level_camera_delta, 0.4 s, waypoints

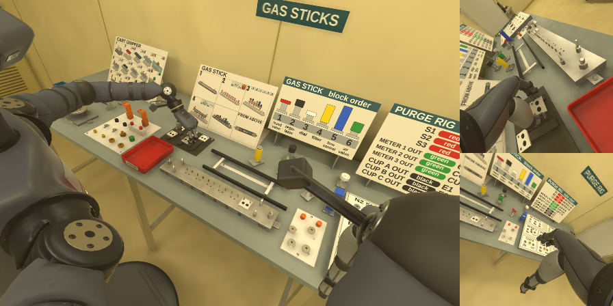R 192 313 139, 0 100 0, 71 0 70, 96, tips 15 -12 123, 21 106 124, 4 106 125, -13 107 122, -28 104 102. L -146 630 784, 0 100 0, -83 0 56, 33, tips 15 -22 124, 24 -70 125, 6 -70 125, -10 -40 60, -21 -39 54. Base. Camera 1520, 5 66 75, 100 -8 0

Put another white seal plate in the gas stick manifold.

R501500500 L555495422500499500485t501486497i499508498m500506498r500499497l500499498 B500500500
